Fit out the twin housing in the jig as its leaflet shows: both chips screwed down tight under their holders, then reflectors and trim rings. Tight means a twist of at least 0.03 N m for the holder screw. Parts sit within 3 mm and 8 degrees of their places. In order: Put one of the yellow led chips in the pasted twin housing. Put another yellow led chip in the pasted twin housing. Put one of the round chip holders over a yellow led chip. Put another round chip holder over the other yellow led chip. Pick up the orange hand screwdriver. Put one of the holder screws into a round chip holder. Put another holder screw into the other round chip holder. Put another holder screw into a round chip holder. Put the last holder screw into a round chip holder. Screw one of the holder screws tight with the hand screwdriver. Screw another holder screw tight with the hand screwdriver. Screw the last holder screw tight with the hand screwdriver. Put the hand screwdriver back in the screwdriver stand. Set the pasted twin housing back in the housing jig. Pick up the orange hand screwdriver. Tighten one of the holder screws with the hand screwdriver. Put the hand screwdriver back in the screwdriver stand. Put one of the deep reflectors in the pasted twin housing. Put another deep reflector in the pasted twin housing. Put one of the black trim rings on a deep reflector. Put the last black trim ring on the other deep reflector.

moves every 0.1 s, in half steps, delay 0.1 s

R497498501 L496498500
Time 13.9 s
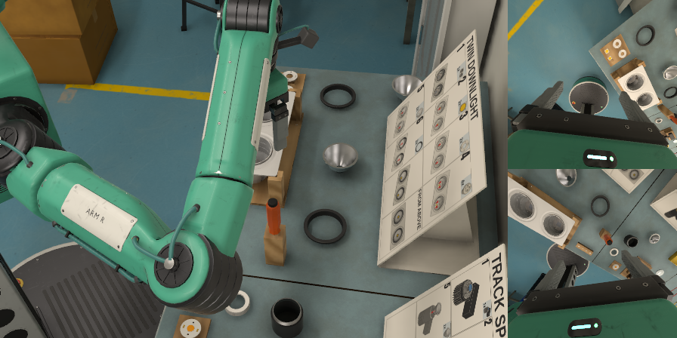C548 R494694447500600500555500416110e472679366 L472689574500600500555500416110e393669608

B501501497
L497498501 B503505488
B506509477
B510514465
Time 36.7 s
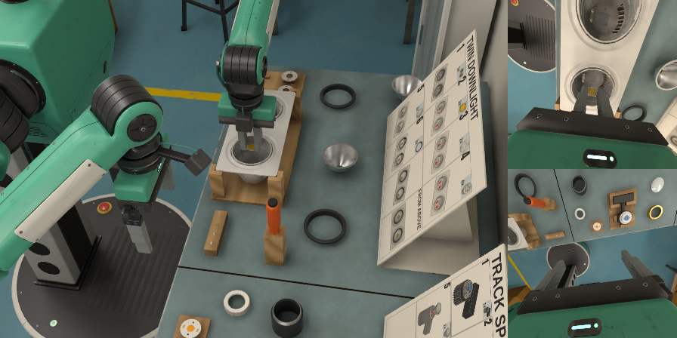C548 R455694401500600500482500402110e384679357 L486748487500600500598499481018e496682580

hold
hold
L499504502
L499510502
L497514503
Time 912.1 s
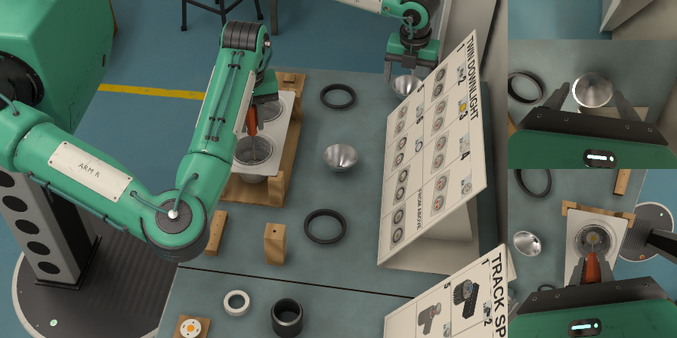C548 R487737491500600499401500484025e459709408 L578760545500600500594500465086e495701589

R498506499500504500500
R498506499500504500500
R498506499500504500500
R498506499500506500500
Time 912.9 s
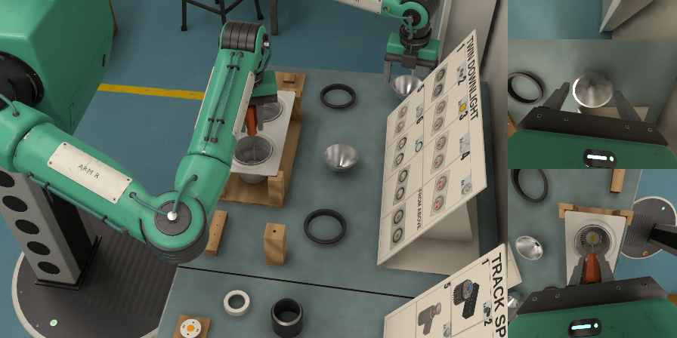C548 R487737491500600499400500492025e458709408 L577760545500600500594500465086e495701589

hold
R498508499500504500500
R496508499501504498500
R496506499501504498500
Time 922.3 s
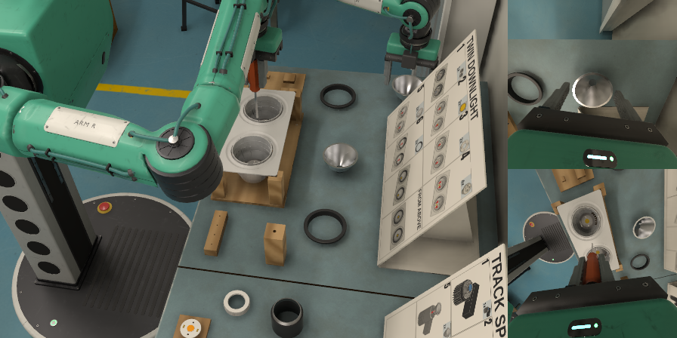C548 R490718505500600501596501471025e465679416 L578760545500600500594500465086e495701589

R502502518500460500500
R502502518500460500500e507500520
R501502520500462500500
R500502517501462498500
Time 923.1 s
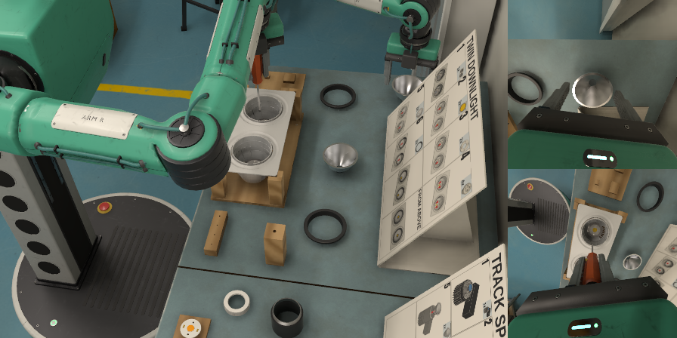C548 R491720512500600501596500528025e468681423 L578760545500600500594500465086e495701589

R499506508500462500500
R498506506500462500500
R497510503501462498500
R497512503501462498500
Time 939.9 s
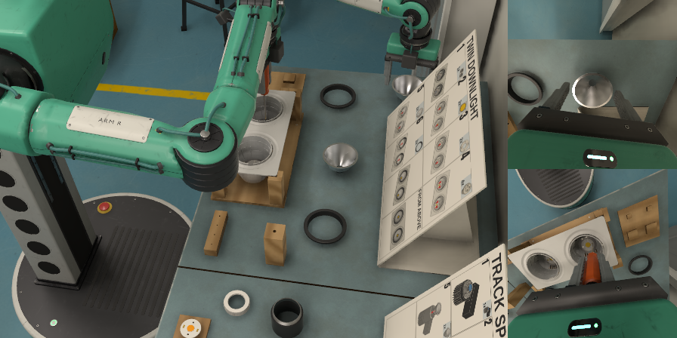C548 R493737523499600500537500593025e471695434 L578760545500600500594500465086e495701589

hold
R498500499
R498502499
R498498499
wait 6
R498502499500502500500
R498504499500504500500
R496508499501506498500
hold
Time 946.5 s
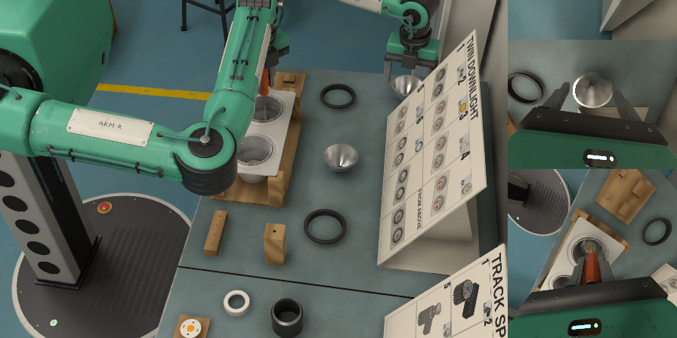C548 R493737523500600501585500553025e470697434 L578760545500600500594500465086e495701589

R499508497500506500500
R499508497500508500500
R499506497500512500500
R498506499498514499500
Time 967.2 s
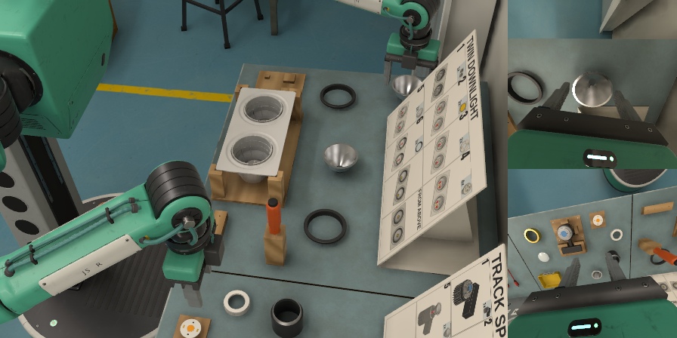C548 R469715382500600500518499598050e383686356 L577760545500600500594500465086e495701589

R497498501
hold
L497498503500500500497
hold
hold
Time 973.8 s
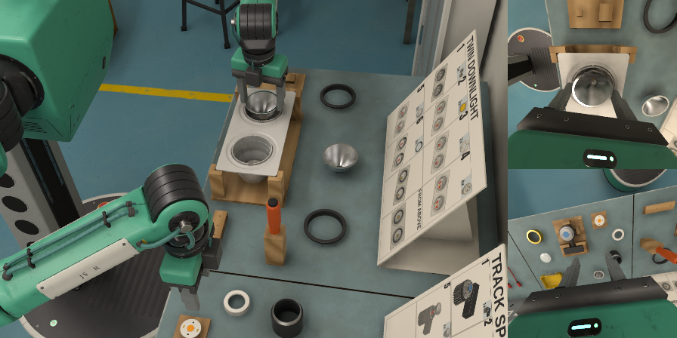C548 R469715381500600500518500598050e383687356 L492746519500600500594500465075e490701611

hold
L497500501
L497502501
L497504501
L497506503
L497506503
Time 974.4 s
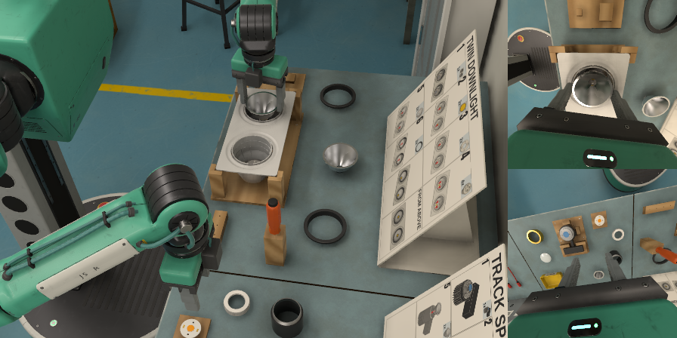C548 R469715381500600500518500598050e383687356 L492746519500600500594500465075e490701611

L499504502
L499502502
L499502502
L497502501
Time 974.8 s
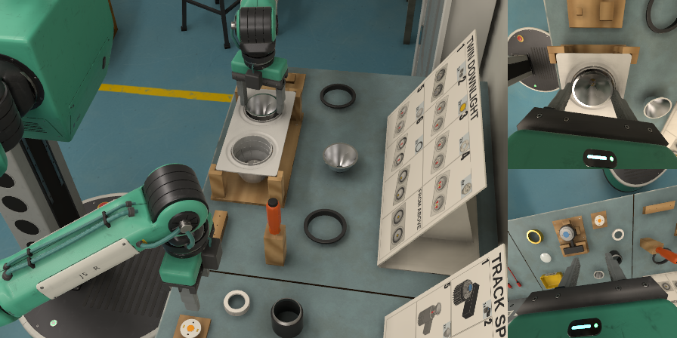C548 R469715381500600500518500598050e383687356 L492748519500600500594500465075e490702611

hold
L499500502
hold
hold
hold
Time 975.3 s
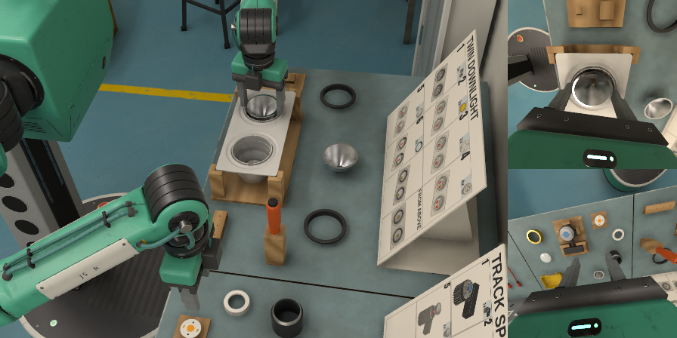C548 R469715381500600500518500598050e383687356 L492748519500600500594500465075e490702611

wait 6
L499500502
hold
hold
L499498502498500499513
hold
hold
hold
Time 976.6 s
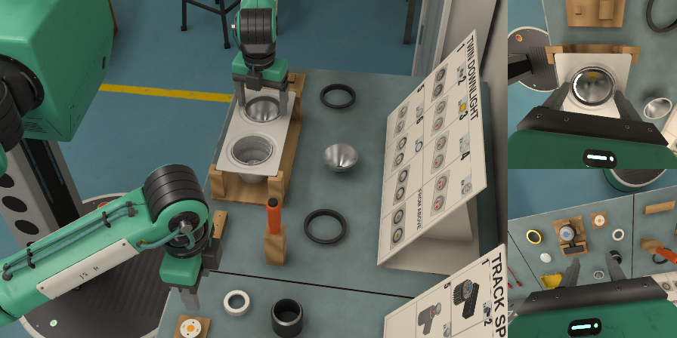C548 R469715381500600500518500598050e383687356 L492748519500600499594500465088e490702612

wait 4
Re508514501 L503486499
L511474494
L524474483
L535480477
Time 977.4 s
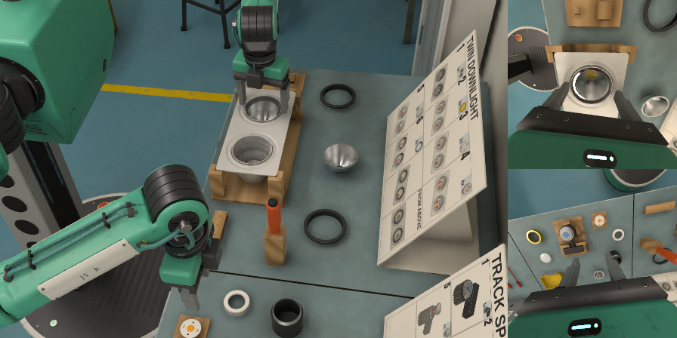C548 R469715381500600500518500598050e384689356 L493746518500600499594500465088e491702611

L544488470
L551492464
L557496458
L559500459501500498500
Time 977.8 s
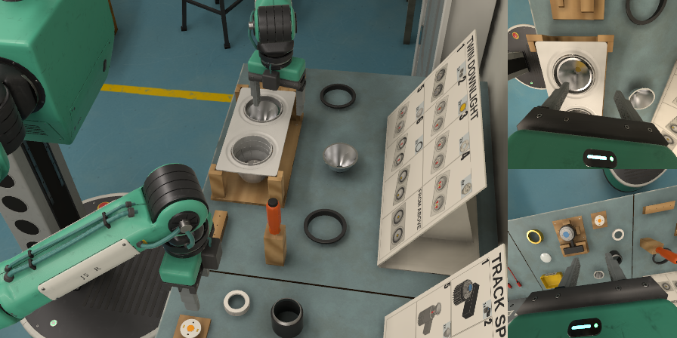C548 R469715381500600500518500598050e384689356 L502743511500600500594500465088e493700603

L559504459
L560504457
L560508457
L559512459
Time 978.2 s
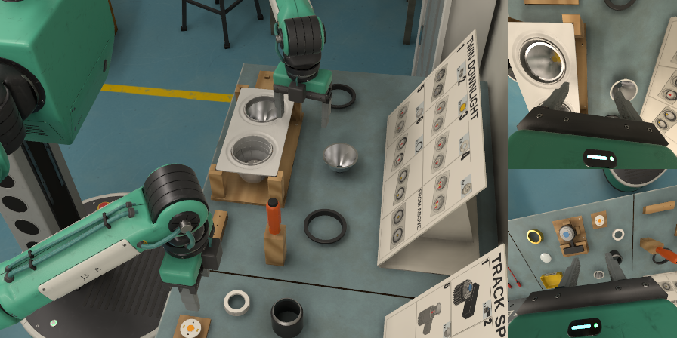C548 R469715381500600500518500598050e384689356 L516744502500600500594500465088e495699592

L558520462
L552524465
L541530473
L529534481
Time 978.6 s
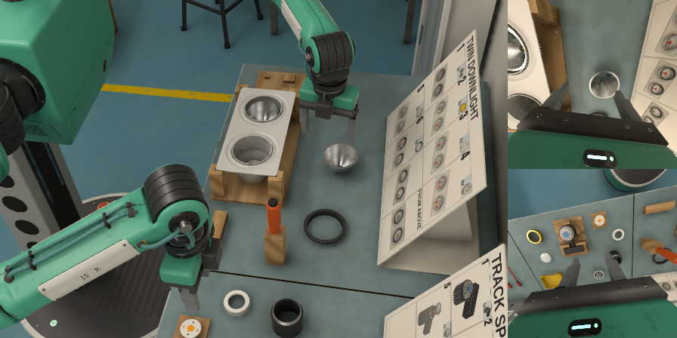C548 R469715381500600500518500598050e384689356 L528748493500600500594500465088e496700581

L517534489500500500500
L510534495
L504520500
hold
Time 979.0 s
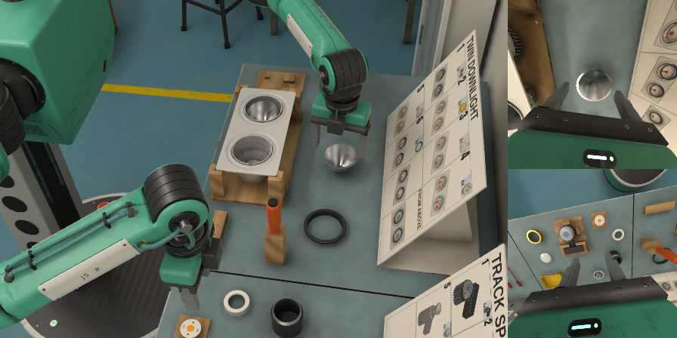C548 R469715381500600500518500598050e384689356 L533756490499600501594501465088e496703576

hold
hold
L499502502
L499504502
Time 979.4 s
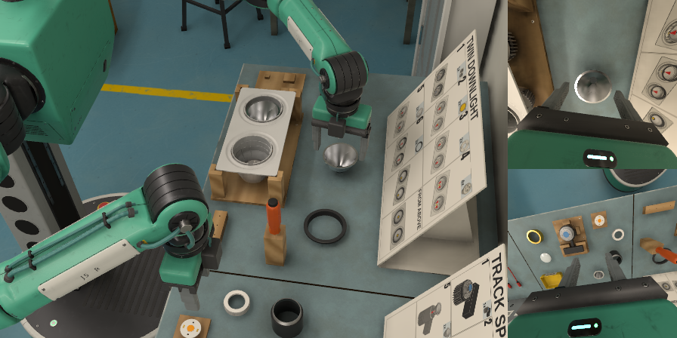C548 R469715381500600500518500598050e384689356 L533756490500600501594500465088e496703576

L499508504
L499508504
L499510502
L499510502
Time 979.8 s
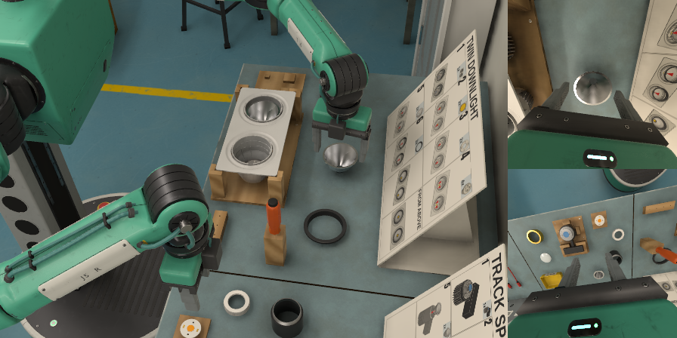C548 R469715381500600500518500598050e384689356 L533758490500600500594500465088e496704576

L499508502
L499504502
hold
hold
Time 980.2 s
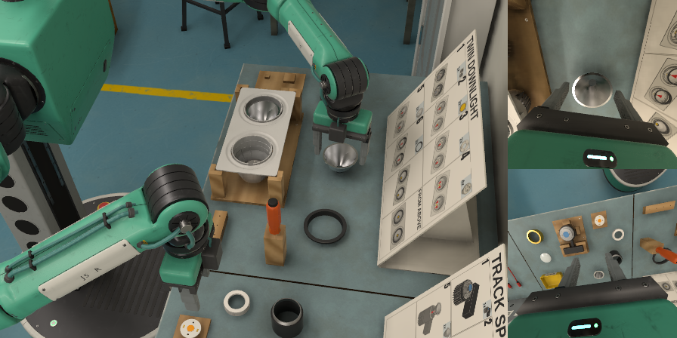C548 R469715381500600500518500598050e384689356 L533760490500600501594500465088e496705575

hold
L497498503500500500497
hold
L499498502500500500497
L499498502500500500497
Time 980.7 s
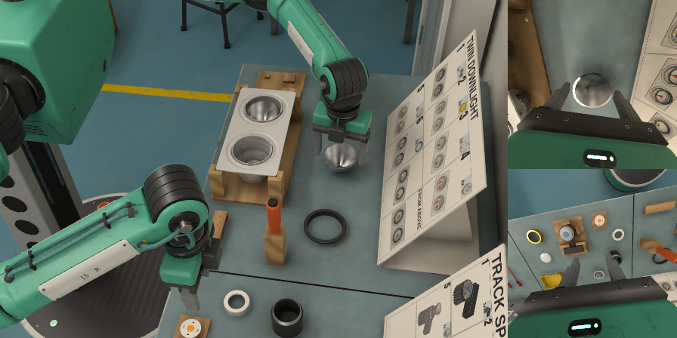C548 R469715381500600500518500598050e384689356 L533760490500600501594501465085e496705575

L499498502499500497497
L497498503499500497497
L499498504500500500497
L499498502500500500497
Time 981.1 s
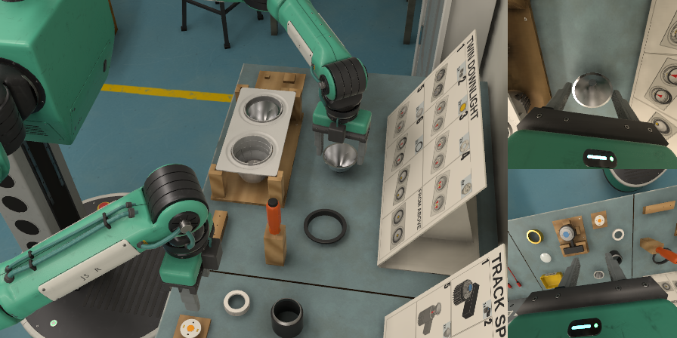C548 R469715381500600500518500598050e384689356 L533760490501600500594499465079e496705576

L499498502500500500497
L497498501500500500497
L499498502500500500497
hold
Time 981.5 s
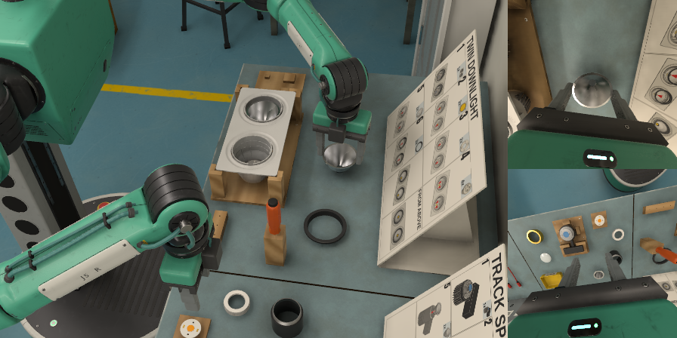C548 R469715381500600500518500598050e384689356 L533760490500600501594500465074e496705575

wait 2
L497488503
L497476503
L497466501
L497462501
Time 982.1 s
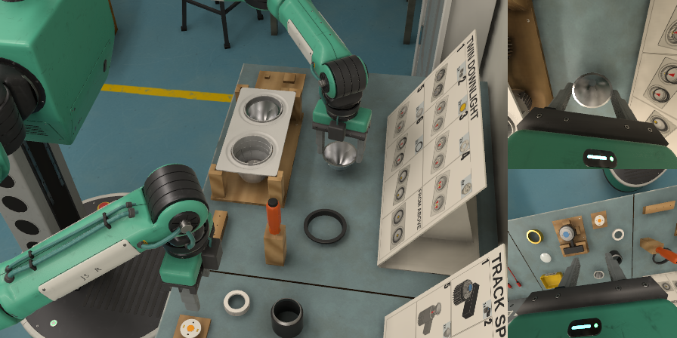C548 R469715381500600500518500598050e384689356 L533758490500600501594500465074e496704576

L495456502
L490454503
L486452503
L480450503
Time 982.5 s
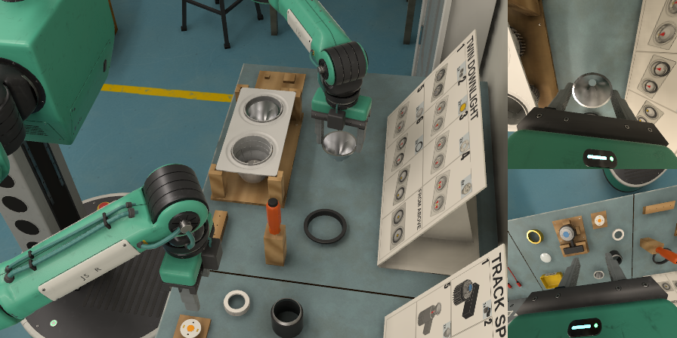C548 R469715381500600500518500598050e384689356 L532750490500600501594500465074e496700576

L470450501
L461452500
L454458497
L447466499
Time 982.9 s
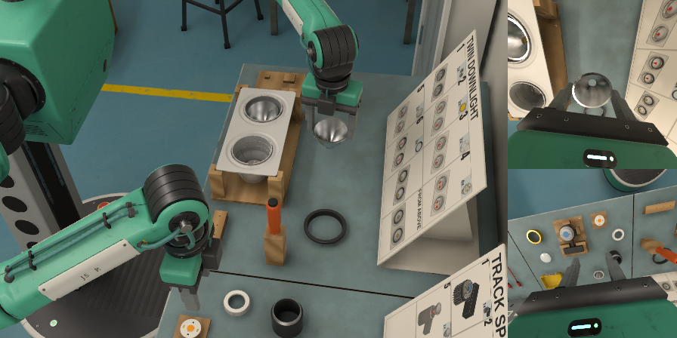C548 R469715381500600500518500598050e384689356 L527740490501600500594500465074e497695578

L442474499
L441480498
L436486499499500502500
L432490499
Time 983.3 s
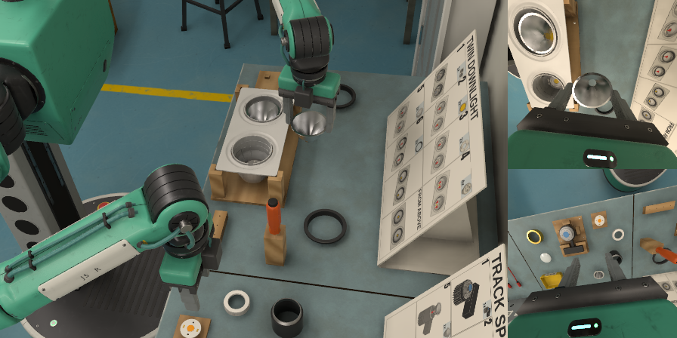C548 R469715381500600500518500598050e384689356 L515734489501600501594500465074e497693579

L432496499
L432498497
L436500499
L439502498
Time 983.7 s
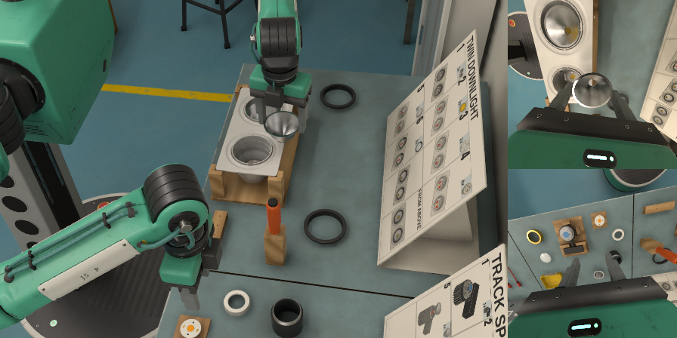C548 R469715381500600500518500598050e384689356 L501733488500600500594500465074e497693580

L447510499
L451516500
L461526502
L472534500
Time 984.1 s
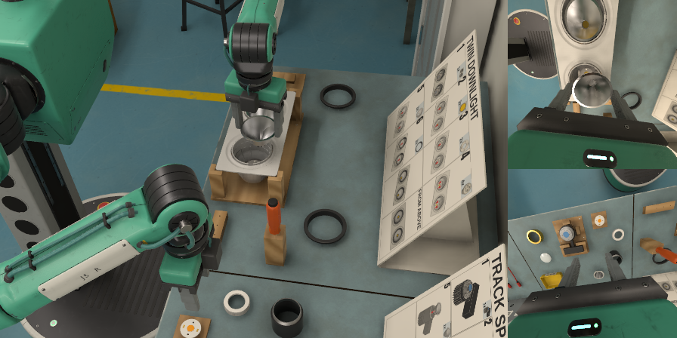C548 R469715381500600500518499598050e384689356 L490735487500600500594500465074e497695579

L487536501
L495534502
L499532504
L499526504498500499500
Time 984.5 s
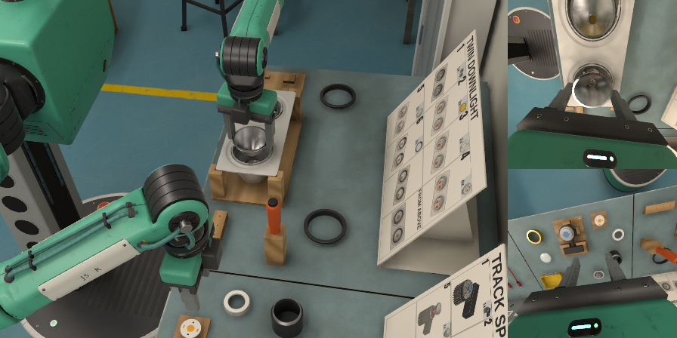C548 R469715381500600500518500598050e384689356 L486743487500600500594500465074e496699579

L499514504
hold
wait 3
L499500502
L501500503
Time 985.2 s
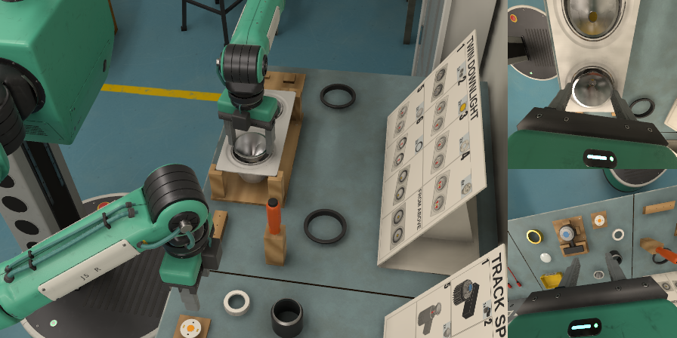C548 R469715381500600500518500598050e384689356 L486747487500600500594500465074e496702579

hold
hold
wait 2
L497500501
L497502501
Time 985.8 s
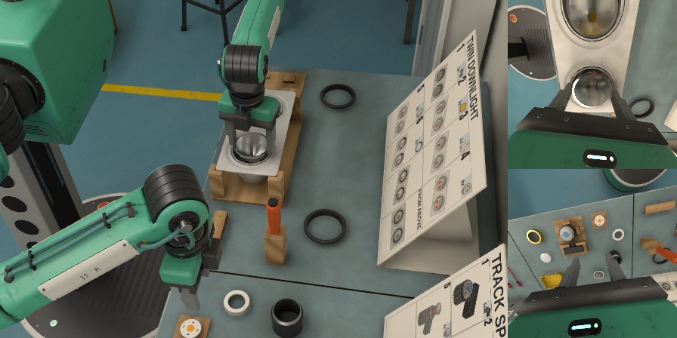C548 R469715381500600500518500598050e384689356 L487747487500600500594500465074e496702580

L497504503
L497504503
hold
L497502501
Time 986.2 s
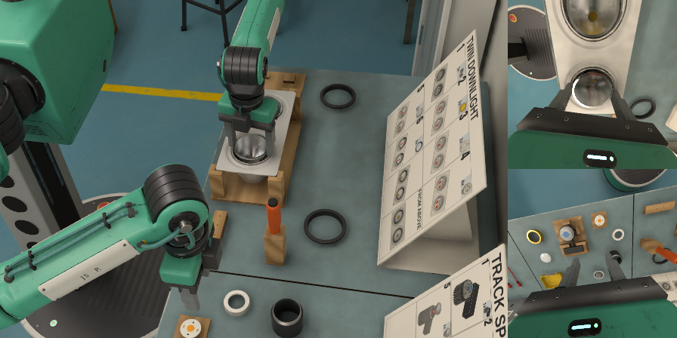C548 R469715381500600500518500598050e384689356 L486748487500600500594500465074e496702580

hold
L499500502
hold
hold
hold
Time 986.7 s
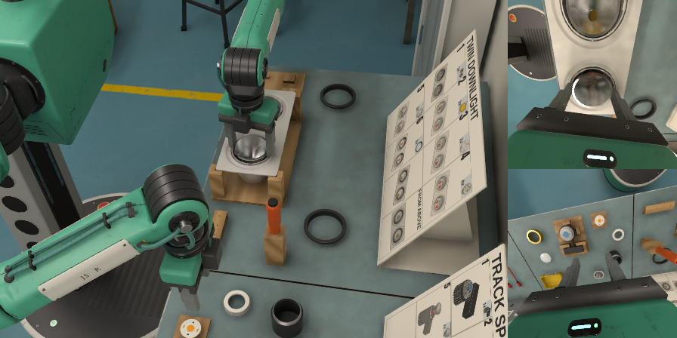C548 R469715381500600500518500598050e384689356 L486748487500600500594500465074e496703579

L499498502500500500526
hold
hold
hold
hold
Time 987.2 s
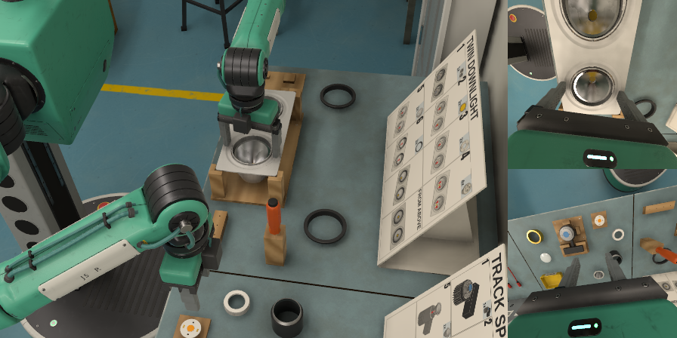C548 R469715381500600500518500598050e384689356 L486748487500600500594500465100e496702579

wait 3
L503488497
L511476489
L518476481
L522482476
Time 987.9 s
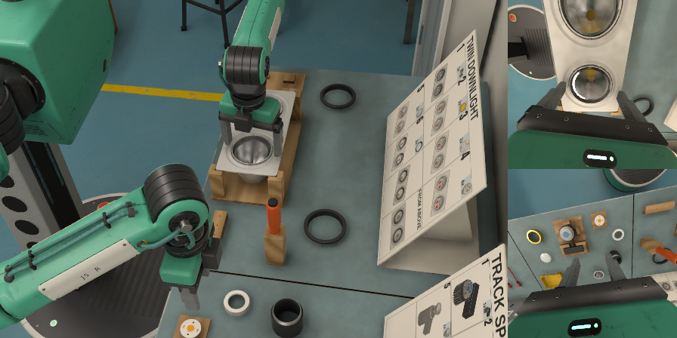C548 R469715381500600500518500598050e384689356 L488746486500600500594500465100e496701578

L529486469
L539488461
L543492457
L546496454
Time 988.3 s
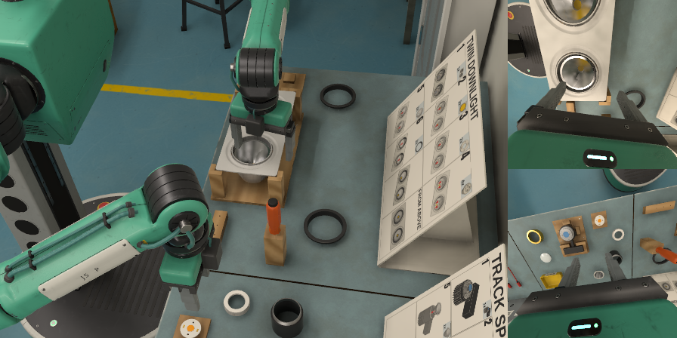C548 R469715381500600500518500598050e384689356 L494743479500600500594500465100e496699572

L548500450
L550500449
L550502449
L550504449
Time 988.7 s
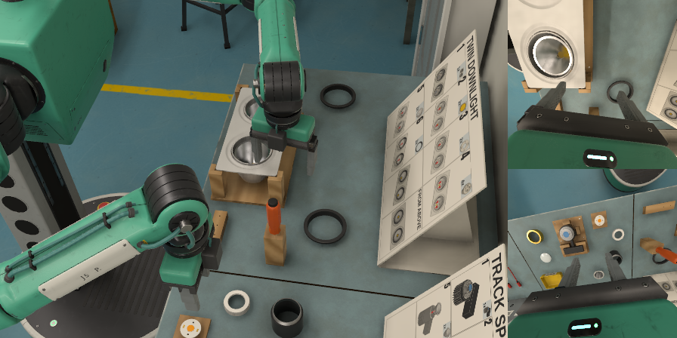C548 R469715381500600500518500598050e384689356 L505743468499600500594501465100e495697560

L550510449
L549518451
L545528455
L539536461
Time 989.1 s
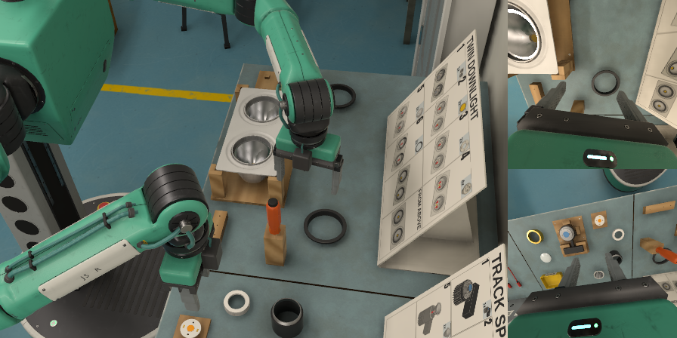C548 R469715381500600500518500598050e384689356 L516746457499600500594501465100e491696547

L527542476
L513544488
L506546496
L501544496
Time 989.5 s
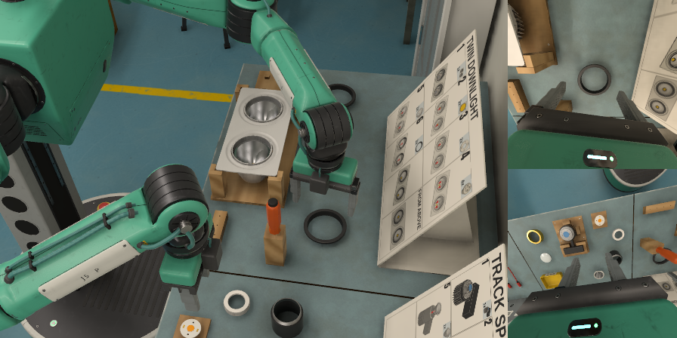C548 R469715381500600500519500598050e384689356 L522755451499600500594501465100e488699538

L501542498
L499536502
L499520504
hold
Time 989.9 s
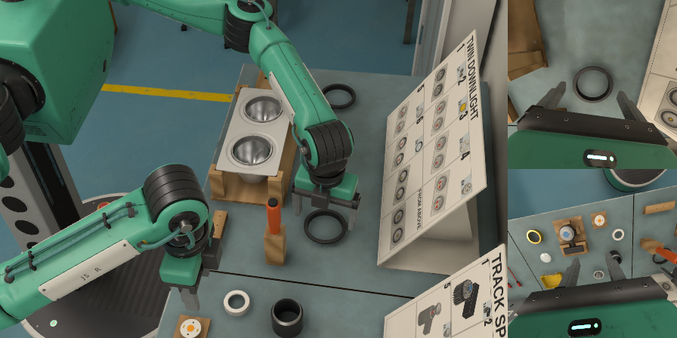C548 R469715381500600500518500598050e384689356 L523764450500600500594500465100e486704536

hold
hold
L499504502
L499512502
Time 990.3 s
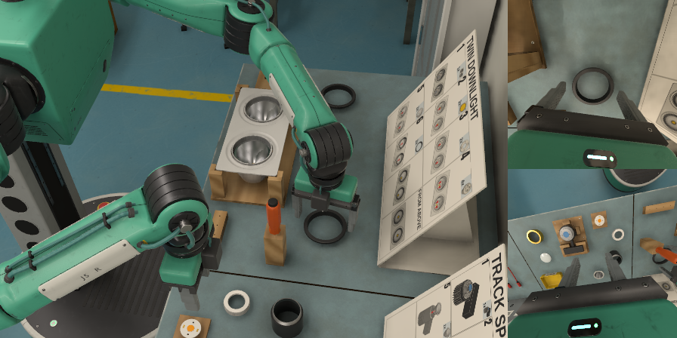C548 R469715381500600500518500598050e384689356 L523765450500600500594500465100e486704536

L499514502
L499512502
L497508501
L497504501
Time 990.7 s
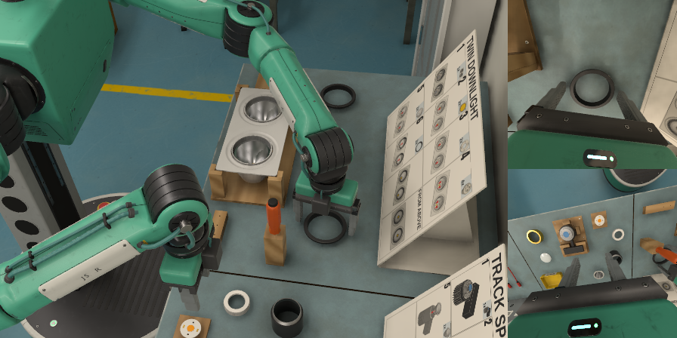C548 R469715381500600500518500598050e384689356 L523768450500600500594500465100e486706536

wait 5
L497498503
hold
hold
hold
